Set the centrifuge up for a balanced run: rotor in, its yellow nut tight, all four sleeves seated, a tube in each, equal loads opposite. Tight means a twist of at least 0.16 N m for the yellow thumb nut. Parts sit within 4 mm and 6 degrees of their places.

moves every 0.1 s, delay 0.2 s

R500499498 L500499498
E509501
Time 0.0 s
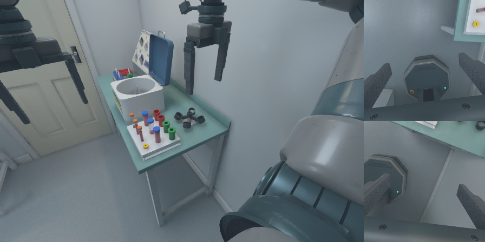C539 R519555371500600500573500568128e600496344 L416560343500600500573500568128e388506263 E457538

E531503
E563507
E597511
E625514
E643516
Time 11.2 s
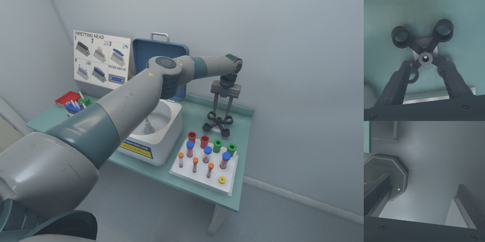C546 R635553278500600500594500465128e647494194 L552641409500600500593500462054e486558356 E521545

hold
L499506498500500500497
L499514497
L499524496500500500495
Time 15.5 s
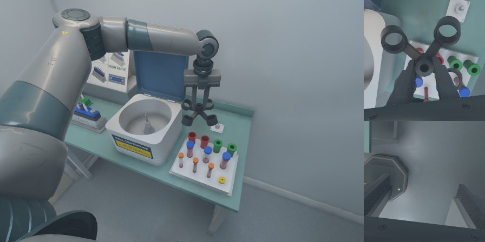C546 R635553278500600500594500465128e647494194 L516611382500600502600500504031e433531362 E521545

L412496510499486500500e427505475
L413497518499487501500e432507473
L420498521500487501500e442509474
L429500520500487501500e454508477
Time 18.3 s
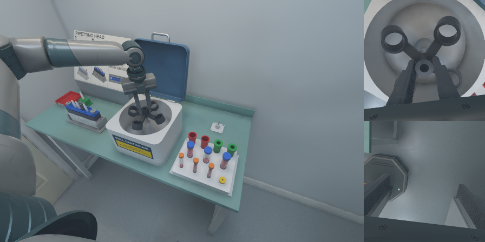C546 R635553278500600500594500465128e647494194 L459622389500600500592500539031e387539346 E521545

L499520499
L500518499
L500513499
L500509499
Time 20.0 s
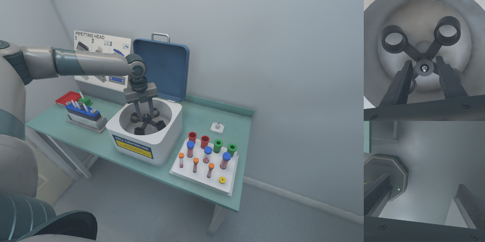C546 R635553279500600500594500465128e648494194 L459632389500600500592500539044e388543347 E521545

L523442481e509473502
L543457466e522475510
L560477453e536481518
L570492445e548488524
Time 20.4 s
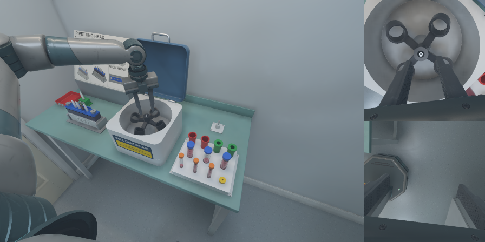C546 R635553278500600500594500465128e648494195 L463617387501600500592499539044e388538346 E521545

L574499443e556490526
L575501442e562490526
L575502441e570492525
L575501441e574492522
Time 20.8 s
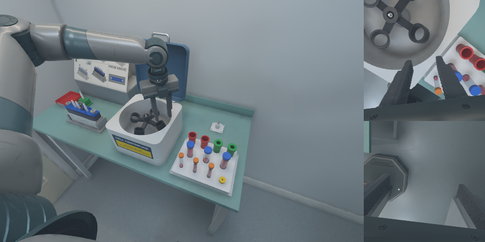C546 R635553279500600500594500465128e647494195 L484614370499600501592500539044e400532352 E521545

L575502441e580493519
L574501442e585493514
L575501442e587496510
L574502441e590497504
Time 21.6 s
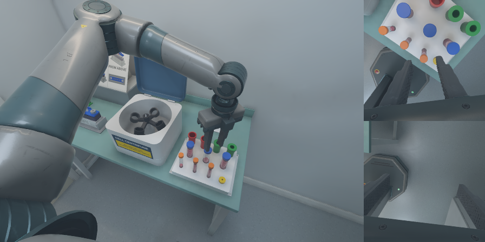C546 R635553278500600500594500465128e647494195 L532616334499600500592501539044e451527362 E521545

L515548487
L503542495
L499528499
hold
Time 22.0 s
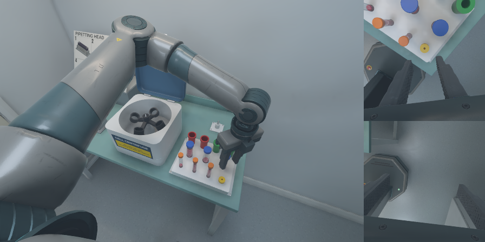C546 R634553279500600500594500465128e646494195 L543629326499600500592501539044e469535361 E521545

L499506499
hold
hold
hold
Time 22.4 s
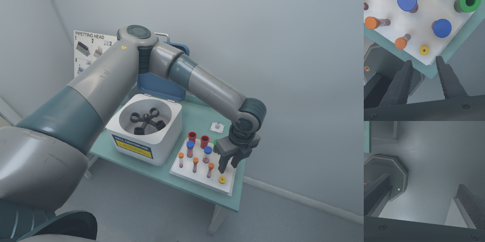C546 R635553278500600500594500465128e647494195 L543634325500600500592500539044e471540361 E521545

hold
hold
L498499500
hold
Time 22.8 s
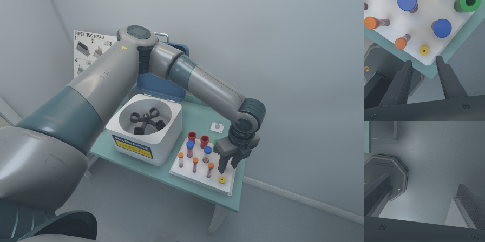C546 R635553279500600500594500465128e647494195 L543634326500600500592500539044e470540361 E521545

L497499501
L498499500
L498499500
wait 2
L499507499
L499516499
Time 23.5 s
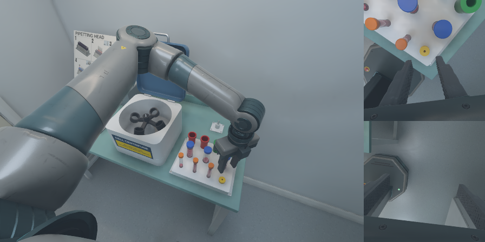C546 R635553279500600500594500465128e647494195 L542634326500600500592500539044e470540361 E521545

L499531499e506520500
L499542499e507527500
L499548499e508531500
L499547498
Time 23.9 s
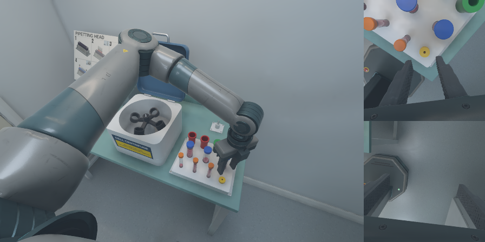C546 R635553279500600500594500465128e647494195 L543640326500600500592500539044e471545361 E521545

L498541499
L498533499
L498524500
L499517499
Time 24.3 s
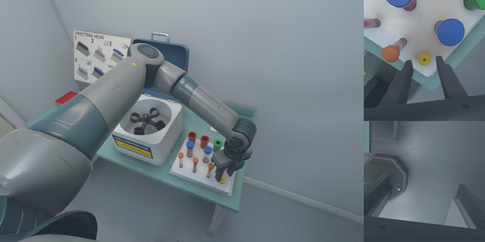C546 R635553279500600500594500465128e647494195 L543654326500600500592500539044e473553361 E521545

L499510499
hold
hold
L499500500
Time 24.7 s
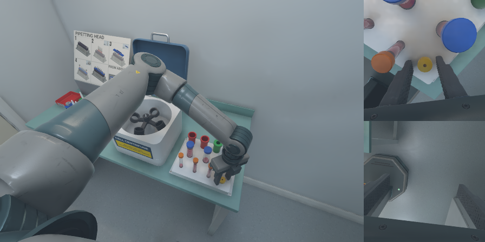C546 R635553279500600500594500465128e647494195 L542660326500600500592500539044e473558361 E521545

hold
hold
L499499499500500500478
hold
L499499499
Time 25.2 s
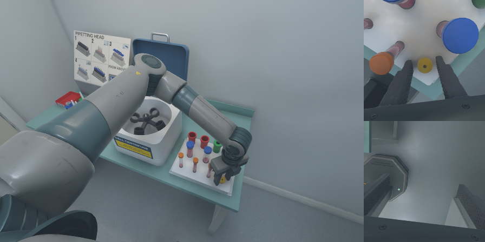C546 R635553279500600500594500465128e647494195 L542661326500600500592500539043e473558361 E521545

hold
L499494500
L499484500500500500494
L499465500e497475502
L499444499e495459502
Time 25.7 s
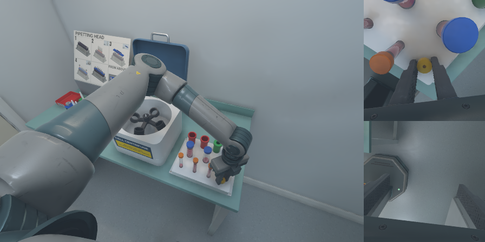C546 R635553279500600500594500465128e647494195 L542660326500600500592500539026e473558361 E521545

L499426499500498500500e493448501
L499415499500496500500e491444499
L493414503500492500500e483443498
L483418511500488501500
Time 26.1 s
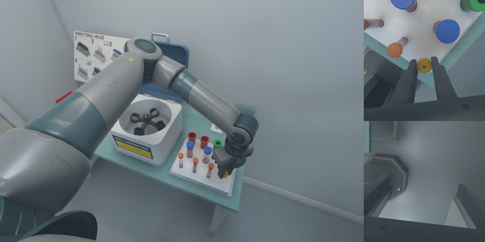C546 R635554278500600500594500465128e647494195 L543644326500600500592500539026e472548361 E521545

L466432523500482501500
L449453536499476500500
L436472546499473500500
L429487552499473500500e415494500
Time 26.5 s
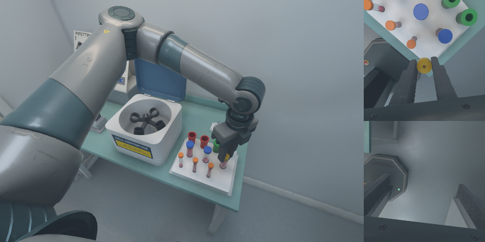C546 R634553279500600500594500465128e646494195 L537619330500600501585500552026e463530361 E521545

L426494554500474501500
L426497554500476501500
L426497554501476501500
L426497554501476501500
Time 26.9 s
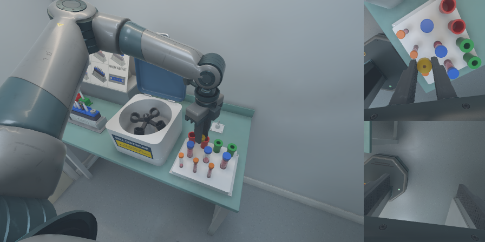C546 R635553279500600500594500465128e647494194 L516614346500600499567500574026e437526361 E521545

L425498554501476501500e429507480
L425498555500476500500e436508478
L426498555500477500500e440506476
L426498554501477500500
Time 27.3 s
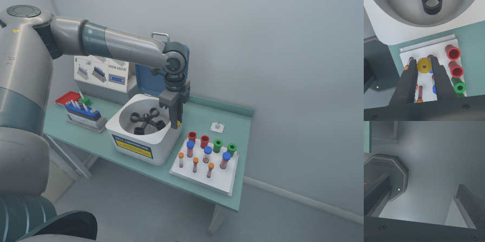C546 R635553278500600500594500465128e647494194 L493613364500600500545500589026e412529357 E521545

L431499550501477501500
L439501543501478501500
L452508535501482501500
L465517526
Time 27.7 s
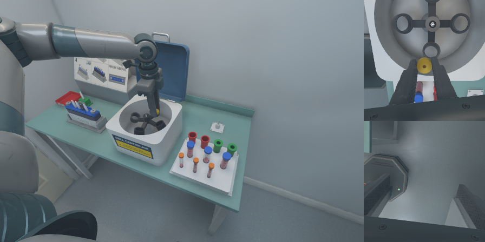C546 R635553279500600500594500465128e648494194 L471613381501600499521500598026e394531349 E521545

L477524517
L487524509e499509501
R500499499 L494519503
hold
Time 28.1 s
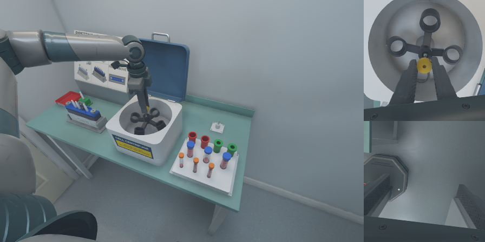C546 R635553279500600500594500465128e648494195 L459618389500600500509500600026e388535346 E521545

L499504499500499500500
hold
hold
hold
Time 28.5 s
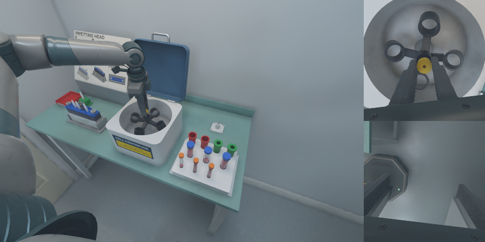C546 R635553279500600500594500465128e647494195 L458622390500600500508500600026e387537346 E521545

hold
hold
L501499498
hold
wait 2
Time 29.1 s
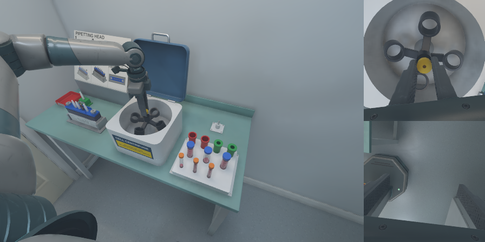C546 R635553279500600500594500465128e647494195 L458622390500600500508500600026e388537346 E521545

L500499499
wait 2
L499501499
L499503498
L499505498
L499506498
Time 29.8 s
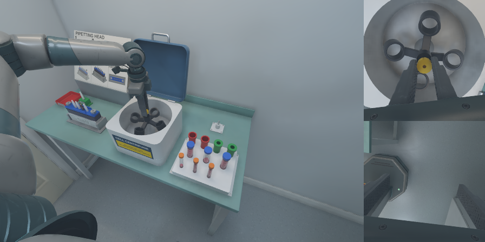C546 R635553279500600500594500465128e647494195 L459623390500600500508500600026e388537346 E521545

L499506499
L499505499
hold
L500502499
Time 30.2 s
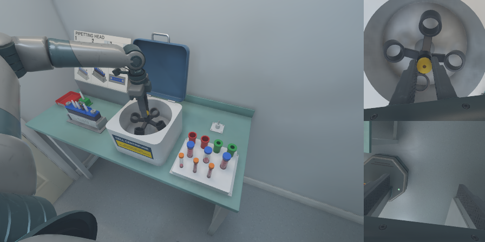C546 R635553279500600500594500465128e647494195 L459625389500600500508500600026e388538346 E521545

hold
hold
L500500499500509500500
L500501499500524500500
L500501499500539500500
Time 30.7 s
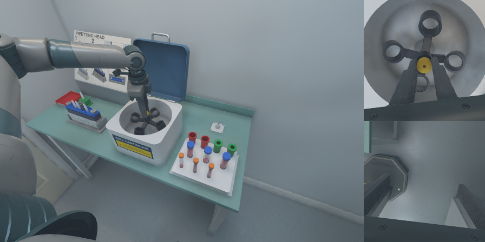C546 R635553279500600500594500465128e648494195 L459625390500600500508500600026e388538346 E521545

L500501499500548500500
L500501499500551500500
L500501499500552500500
L500501499500553500500
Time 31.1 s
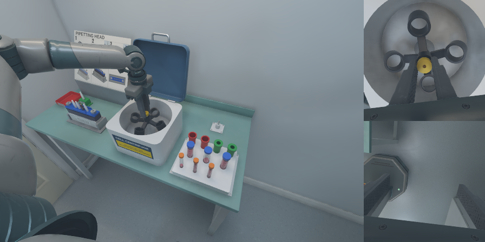C546 R635553279500600500594500465128e648494195 L459625390500600500546500589026e388539346 E521545

L500501498499553500500
L500502498499553500500
L500501498499553500500
L500501498500553500500
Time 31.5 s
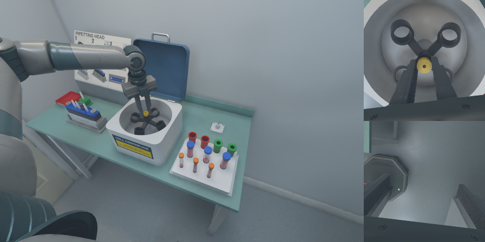C546 R635553279500600500594500465128e648494195 L459625390500600500586500550026e387541346 E521545

L500501498500553500500
L499502498500553500500
L499501498499553500500
L499502498499553500500
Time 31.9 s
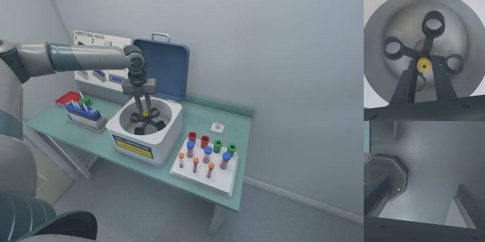C546 R635553279500600500594500465128e647494195 L459625390500600500600500495026e387542346 E521545

L499502498499553500500
L499501498500553500500
L499501498500553500500
L499502498500553500500
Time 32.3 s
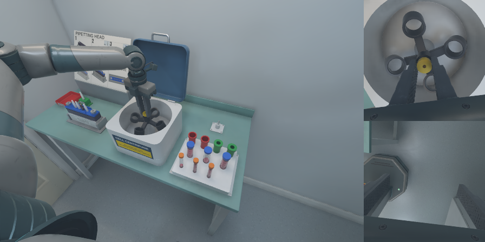C546 R635553279500600500594500465128e647494195 L459625390500600500581500442026e387543346 E521545

L499502498500553500500
L499502499500553500500
L499501499500553500500
L499501499500553500500
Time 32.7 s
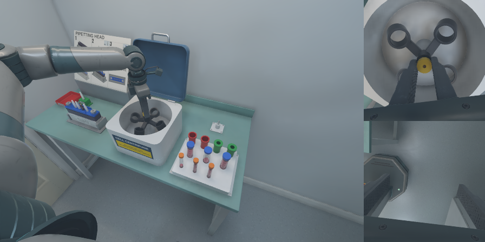C546 R635553279500600500594500465128e647494195 L459625390500600500537500407026e386545346 E521545

L499502499500553500500
L499502499500553500500
L499501499500553500500
L499501499500553500500
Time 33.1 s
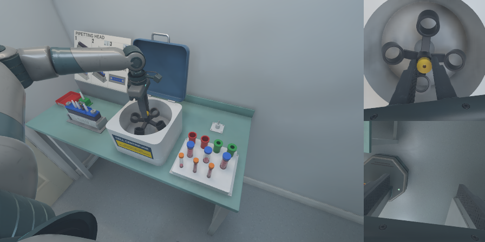C546 R635553279500600500594500465128e647494195 L459625390500600500480500402026e386546346 E521545

L499502499500553500500
L499502499500554500500
L499502499500554500500
L499501499500553500500
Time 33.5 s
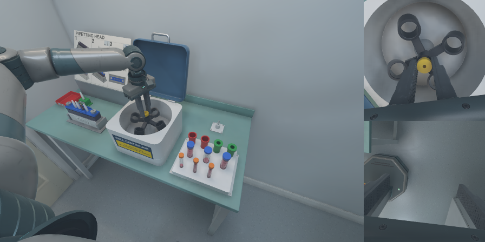C546 R635553279500600500594500465128e647494195 L459625390500600500430500429026e386547346 E521545

L499501499500553500500
L499502499500553500500
L499502499500553500500
L499501499500553500500
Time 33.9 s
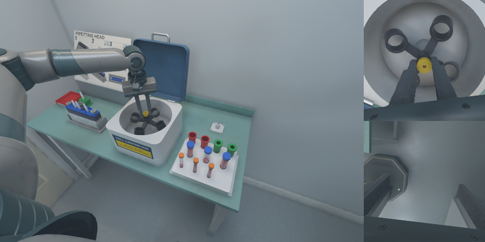C546 R635553279500600500594500465128e647494195 L459625390500600500401500486026e386548346 E521545

L499501499500553500500
L499501499500549500500
L499501499500536500500
hold
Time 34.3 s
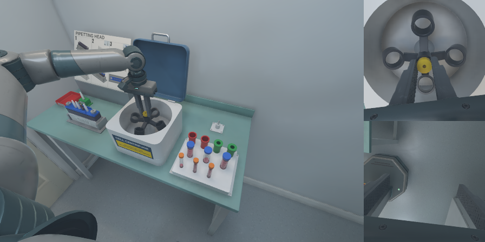C546 R635553279500600500594500465128e647494195 L459626390500600500406500535026e386549346 E521545

hold
hold
hold
L499499499500500500511
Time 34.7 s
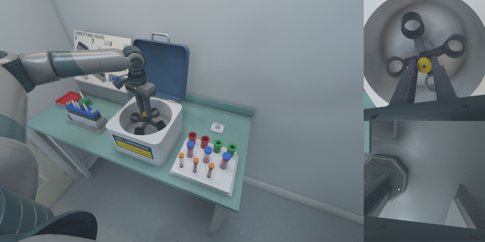C546 R635553279500600500594500465128e647494195 L459626389500600500417500556026e386549346 E521545

hold
hold
L500499499
hold
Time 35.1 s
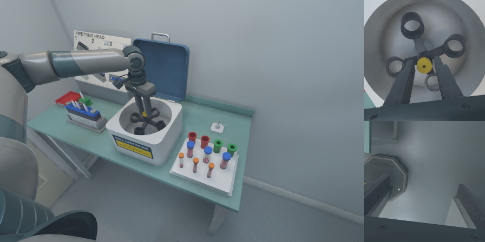C546 R635553279500600500594500465128e647494195 L459626389500600500417500556037e386549346 E521545

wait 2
L499499499500486500500
L499499499500465500500
L499499499500444500500
L500499499500433500500e502501501
L500499500500428500500
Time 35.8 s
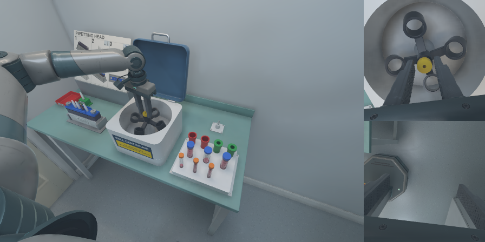C546 R635553279500600500594500465128e647494195 L459626389500600500411500546037e386550346 E521545

L500499500500427500500e503498501
L500499499500427500500
L500499499500427500500
L500499499500427500500
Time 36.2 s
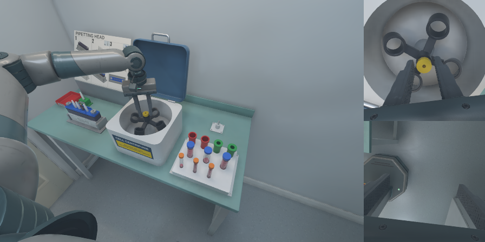C546 R635553279500600500594500465128e648494195 L459626389500600500404500473037e386550346 E521545

L499499499500426500500e501500500
L499499499500426500500
L499499499500426500500
Re500500502 L500500499500427500500e502499501
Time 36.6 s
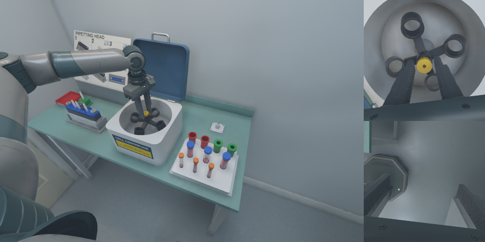C546 R635553279500600500594500465128e647494195 L459625389500600500453500412037e386550346 E521545

L500499499500427500500
L500499499500427500500
L500499499500426500500
L499499499500426500500e501500501
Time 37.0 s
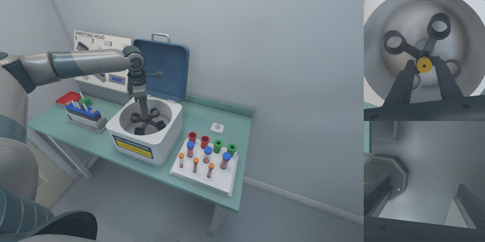C546 R635553279500600500594500465128e648494195 L459626389500600500531500405037e386550346 E521545

L499499499500426500500
L499499499500427500500
L500500499500427500500e501500502
L500500499500427500500
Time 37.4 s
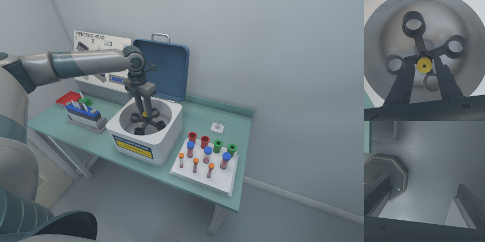C546 R635553279500600500594500465128e648494195 L459626389500600500590500457037e386550346 E521545

L500499499500426500500
Re499499502 L499499499500426500500e501499501
L499499499500426500500
L499499499501427500500
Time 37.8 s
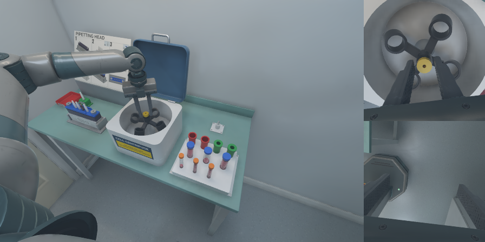C546 R635554279500600500594500465128e648494195 L459626389500600500594500535037e386551346 E521545

L500499499501427499500e501500501
L500499499501441499500
L500499499500462499500
L499499499500482500500
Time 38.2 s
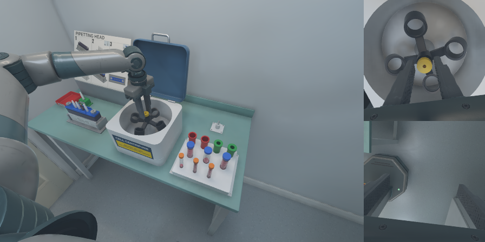C546 R635553279500600500594500465128e647494195 L459626389500600500540500592037e386551346 E521545

L499499499500494500486
hold
hold
hold
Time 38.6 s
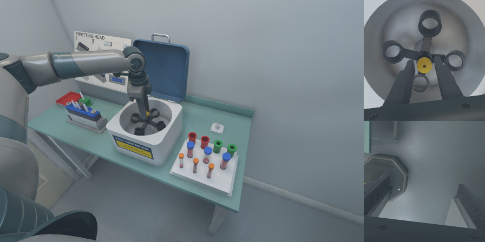C546 R635554279500600500594500465128e648494195 L459626390500600500508500600031e386551346 E521545

hold
L500499499500514500494
L500500499500535500500
L500500499500556500500e501500502
L500500499500567500500
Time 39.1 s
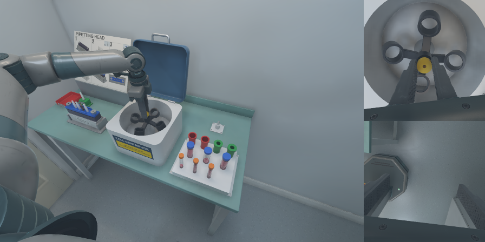C546 R635554279500600500594500465128e648494195 L459626389500600500514500599026e386551346 E521545

L500500499500572500500
L500500499500573500500e501500502
L500500499500574500500
L500500499500574500500
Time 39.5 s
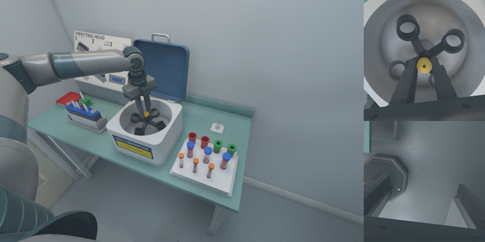C546 R635554279500600500594500465128e648494195 L459626390500600500575500566026e386551346 E521545

Re499499502 L500500498500574500500e502499501
L499500498500573500500
L499500498500573500500
L499500499500573500500
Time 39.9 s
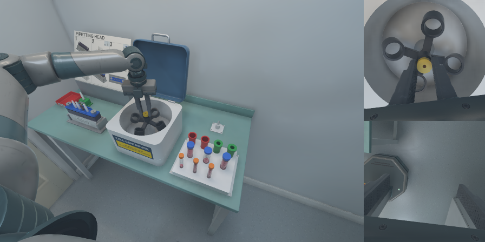C546 R635554279500600500594500465128e648494195 L459626390500600500600500491026e386551346 E521545

L500500499500574500500e502500502
L500500499500574500500
L500500499500574500500
Re499499502 L500500499500574500500e502499501
